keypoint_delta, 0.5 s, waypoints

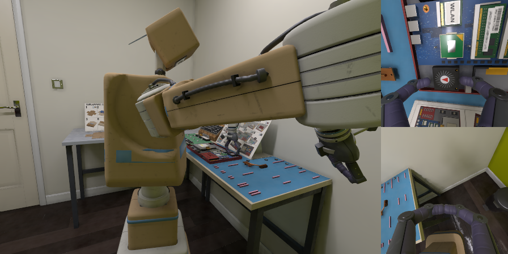R 402 187 413, 58 77 27, 2 32 -95, 0, tips 0 -6 129, 0 4 129. L 292 382 1097, 7 99 -11, -42 13 90, 52, tips 0 36 133, 0 -33 132. Base. Camera 400, 1 19 98, 100 -4 0

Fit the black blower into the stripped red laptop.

R500500500t500516488i500476480 L500479501499501503502500495t500498500i500497504 B500500500
